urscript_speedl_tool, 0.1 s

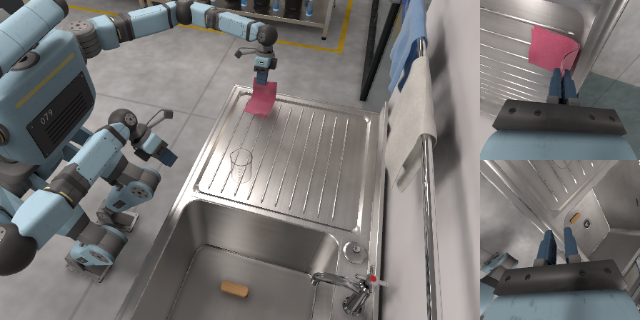R -209 796 674, 61 79 -7, 57 -50 -65, 17. L 88 843 1119, -7 97 -25, 28 26 92, 3. Camera 1831, 0 76 65, 100 0 0

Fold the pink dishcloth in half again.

speedl(in_tool([0.000, 0.000, 0.000, 0.00, 0.00, 0.00]), a=5) # right
rq_move(209) # right
speedl(in_tool([-0.001, -0.057, -0.003, -0.76, -0.01, 0.00]), a=5) # left
rq_move(255) # left
